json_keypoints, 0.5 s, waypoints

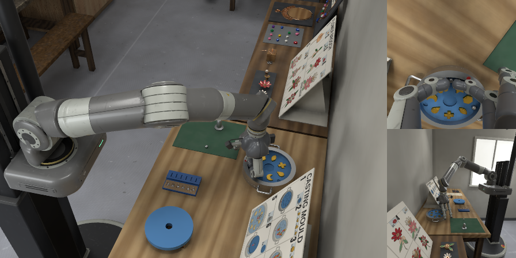R 630 258 31, 0 0 -100, -39 92 0, 4, tips 0 -16 158, 30 109 169, 0 12 160, -30 109 169. Camera 658 -706 1122, -17 70 -69, 97 23 -1
{"arm": {"points": [629.6, 258.9, 151.2, 634.5, 247.3, 31.2, 625.1, 269.6, 31.1], "thumb": [0.0, -15.8, 158.2], "index": [30.3, 109.0, 169.3], "middle": [0.0, 11.7, 160.1], "ring": [-30.3, 108.8, 168.7]}}

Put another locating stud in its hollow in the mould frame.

{"arm": {"points": [629.3, 258.6, 150.1, 635.3, 244.3, 30.2, 623.6, 272.2, 30.1], "thumb": [0.0, -18.9, 158.1], "index": [30.3, 108.9, 169.3], "middle": [0.0, 14.7, 160.2], "ring": [-30.3, 108.5, 168.9]}}
